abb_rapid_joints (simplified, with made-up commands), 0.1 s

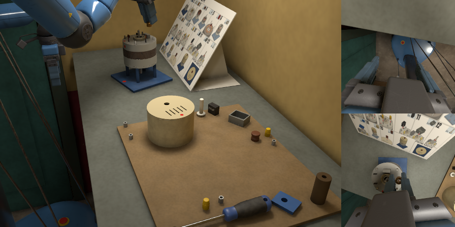R joints -45 34 93 -4 -109 11, 498 180 1085, 25 15 -95, 53 -85 0, 18. L joints -3 -47 140 0 -94 3, 161 211 904, 0 0 -100, 0 -100 0, 94. Torso joints 757. Base. Camera 246 -959 1406, 23 83 -51, 96 -28 -1
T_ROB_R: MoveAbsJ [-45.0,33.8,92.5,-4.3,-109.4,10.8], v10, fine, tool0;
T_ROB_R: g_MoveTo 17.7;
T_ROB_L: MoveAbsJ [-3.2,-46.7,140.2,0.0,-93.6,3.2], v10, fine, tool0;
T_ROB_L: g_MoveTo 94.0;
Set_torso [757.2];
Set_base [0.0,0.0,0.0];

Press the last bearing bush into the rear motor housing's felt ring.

T_ROB_R: MoveAbsJ [-48.8,34.2,91.7,-4.5,-109.0,11.5], v300, fine, tool0;
T_ROB_R: g_MoveTo 10.8;
T_ROB_L: MoveAbsJ [-3.6,-46.6,140.2,0.0,-93.6,3.5], v20, fine, tool0;
Set_base [0.0,-0.2,0.0];
